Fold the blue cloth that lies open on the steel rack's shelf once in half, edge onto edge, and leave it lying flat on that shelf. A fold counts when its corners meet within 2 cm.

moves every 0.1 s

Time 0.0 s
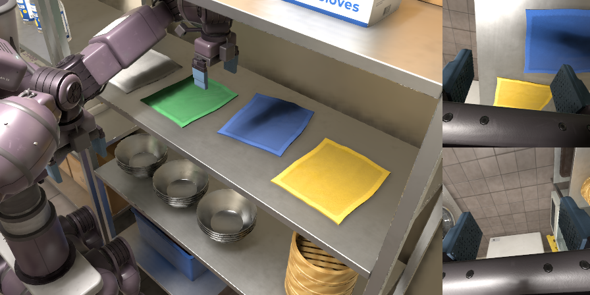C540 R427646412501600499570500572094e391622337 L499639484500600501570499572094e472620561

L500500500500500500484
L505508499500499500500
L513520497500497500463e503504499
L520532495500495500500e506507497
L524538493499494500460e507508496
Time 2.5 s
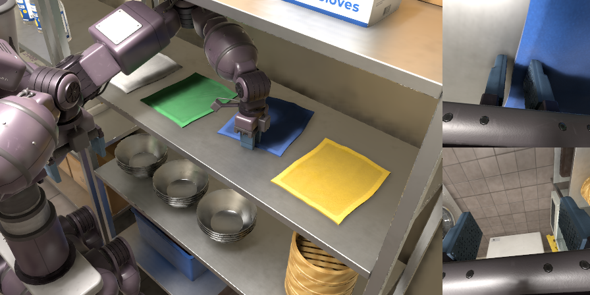C540 R426646412501600499570500572094e391622337 L523688478501600500554499584024e481620550

hold
hold
L501506502499500502492
L502503504499500502485
L503502505499499501500
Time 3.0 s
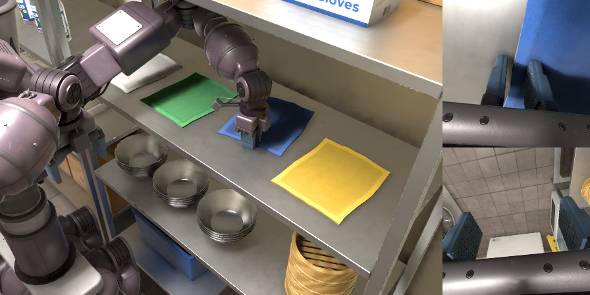C540 R427647412501600500570500572094e391623337 L523688478500600501554499584023e481621550

L503503506499499500477
L502503505
L501503503
hold
L500502502
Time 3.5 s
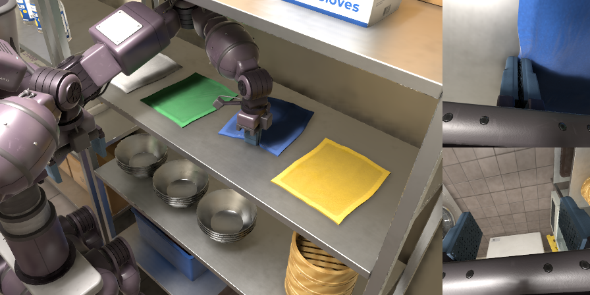C540 R427646412501600499570500572094e391622337 L524688480501600500554500584003e480621552

L501495504
L502486505
L504476506
L504472508
L503481506
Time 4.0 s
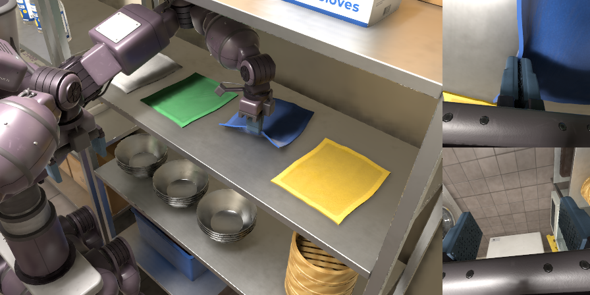C540 R427646412501600499570500572094e391622337 L525678483500600499554500584002e478622555

hold
L501500499
hold
L500500500
hold
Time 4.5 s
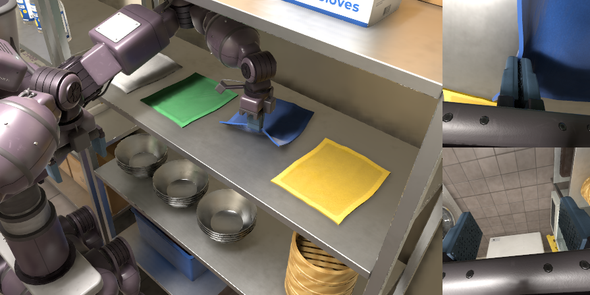C540 R427646412501600499570500572094e391622337 L526677483500600500554500584002e478622555

hold
hold
hold
L509490515
L519482530
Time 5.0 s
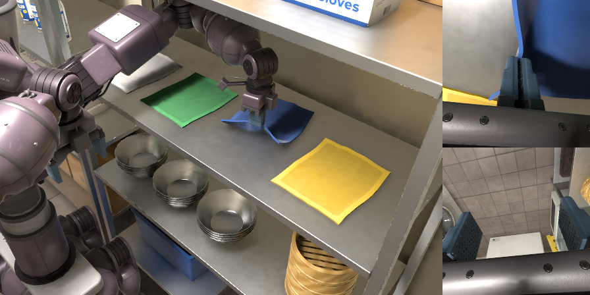C540 R427646412501600499570500572094e391622337 L528675487500600500554500584002e477623556

L525482540
L526489541
L527497541
L527505541
L525512539
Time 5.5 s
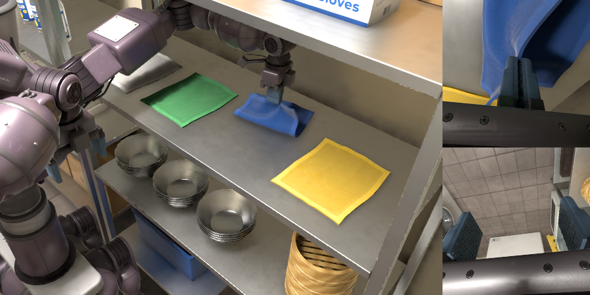C540 R427646412501600499570500572094e391622337 L542672508499600500554501584002e474627561

L523516537
L521517532
L518517527
L514515521
L511513517
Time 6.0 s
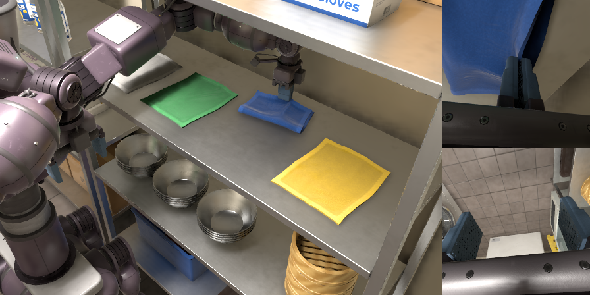C540 R427646412501600499570500572094e391622337 L551681523499600500554500584002e474628562

L508512512
L505511508
L503507504
hold
L500500500
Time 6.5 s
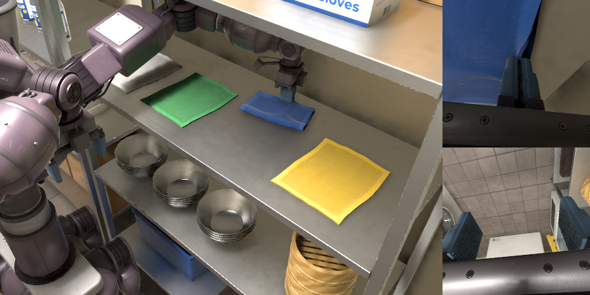C540 R427646412501600499570500572094e391622337 L553684526500600500554500584002e475628561

hold
L500500500500500500510
L501500501
L502501503500500500521
L503500504
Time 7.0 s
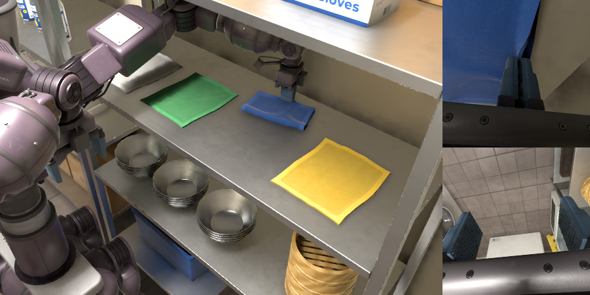C540 R427646412501600499570500572094e391622337 L554685527500600500554500584008e475628561

L503497504500500500531
L502491503
L499484502500501500520
L494473502
L486466502500500500516
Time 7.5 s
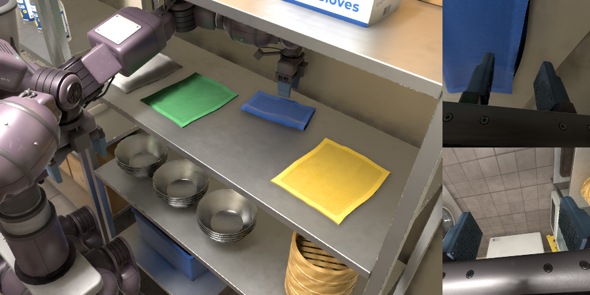C540 R427646412501600499570500572094e391622337 L553676528500600500554500584056e474629562

L473466500
L461470498500500500513e479516523
L455472497e478515522
L453472496500500500504e478514520
L453473496
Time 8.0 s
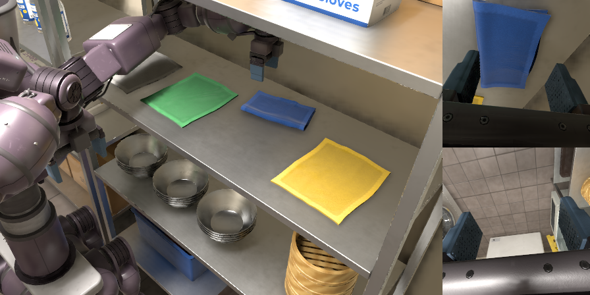C540 R427646412501600499570500572094e391622337 L532660527501600500554500584080e464637573

L457475496
L472485497
L490495498
L499500499
hold
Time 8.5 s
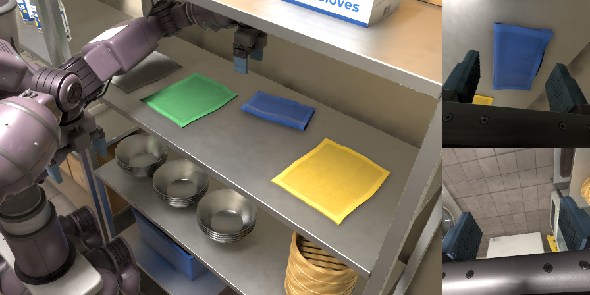C540 R427646412501600499570500572094e391622337 L523654526500600500554500584080e460640576

hold
L500500500
hold
hold
hold
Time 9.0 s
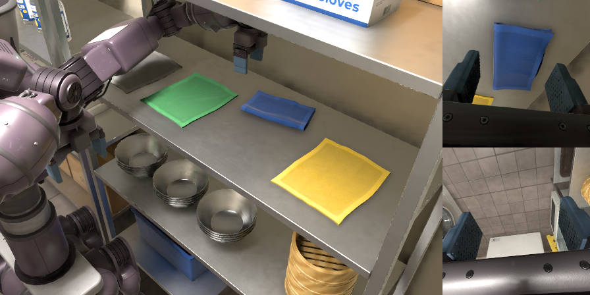C540 R427646412501600499570500572094e391622337 L523654526500600499554500584080e460640576

hold
hold
hold
hold
hold
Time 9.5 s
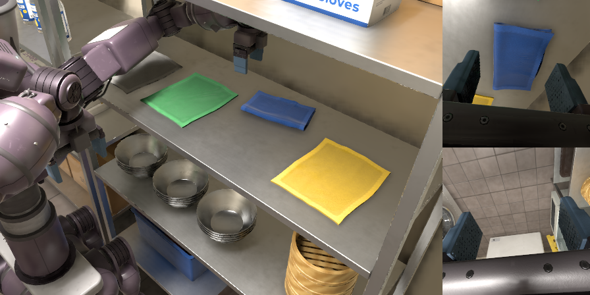C540 R427646412501600499570500572094e391622337 L523654526500600499554500584080e460640576

hold
hold
hold
hold
hold
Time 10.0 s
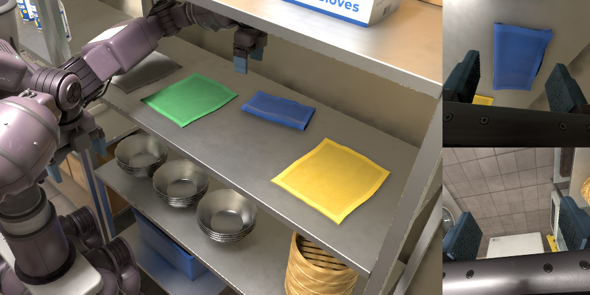C540 R427646412501600499570500572094e391622337 L523654526500600499554500584080e460640576

done
